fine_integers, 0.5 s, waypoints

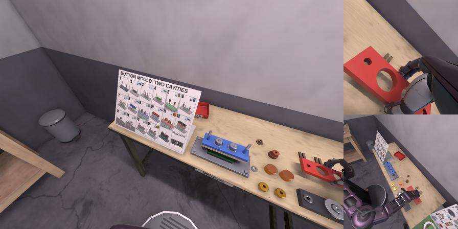R 531 -444 55, 0 0 -100, 100 -1 0, 53, tips 13 8 105, 20 74 106, 5 73 105, -8 34 48, -18 34 43. Base. Camera 124 30 558, 63 30 -72, 43 -90 0
53084,-44377,5485,22296,22075,46,5277,1318,812,10520,1969,7367,10566,545,7331,10519,-819,3432,4765,-1787,3392,4338,0,0,0

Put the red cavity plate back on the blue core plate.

52286,-40332,12485,22300,22071,49,3813,1385,2866,10238,1935,6533,10547,469,5961,10312,-825,3444,4734,-1761,3395,4342,-23,-10,0
